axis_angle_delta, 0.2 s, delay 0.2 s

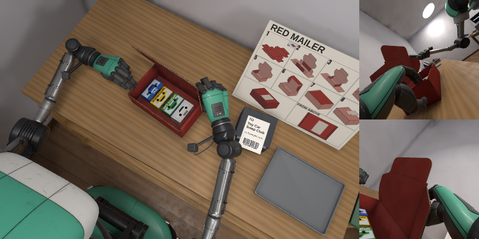R 624 -87 156, 59 59 -56, 39 40 83, 2, tips 9 38 124, 23 55 126, 6 56 125, -10 40 66, -22 39 60. L 543 154 64, 2 -73 -68, 0 68 -73, 41, tips 15 -22 123, 24 -77 125, 6 -79 124, -10 -41 62, -22 -40 56. Base. Camera 234 -216 960, 30 16 -94, 49 -87 2

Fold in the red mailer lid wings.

right position: 4.4 3.5 -0.5; rotation: -0.46 0.81 0.37 0.3; gripper: 0.4; thumb: 1.0 0.0 0.0; index: 0.0 0.1 0.0; middle: 0.0 0.0 0.0; ring: 0.0 0.0 -0.1; little: 0.0 0.0 0.0
left position: 0.0 -0.3 -1.0; rotation: 0.91 0.41 -0.09 1.5; gripper: 4.4; thumb: 0.0 0.5 0.1; index: 0.0 0.1 0.0; middle: 0.0 0.4 0.2; ring: 0.0 0.0 0.3; little: 0.1 0.1 0.3
base: 0.0 0.0 0.0
